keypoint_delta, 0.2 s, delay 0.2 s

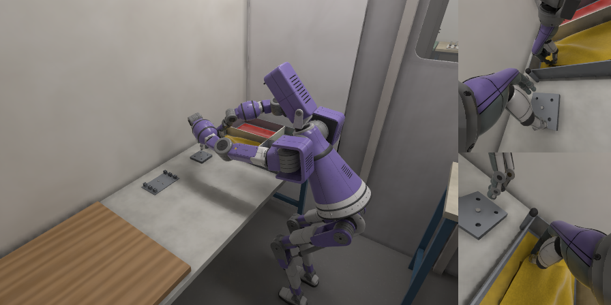R -79 920 1626, 10 99 -7, -83 12 55, 0, tips 16 41 123, 17 54 124, 7 45 63, -10 43 56. L -182 856 1490, 0 99 -10, -1 -10 -99, 70, tips 15 -4 125, 21 -89 125, 4 -89 125, -13 -90 122. Base. Camera 1760, -1 52 85, 100 2 0

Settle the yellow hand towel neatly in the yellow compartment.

R499500502t500506498i501494498m500499500r500500500 L500500500500500496500500505t500500500i500500500m500500500r500500500 B500500500
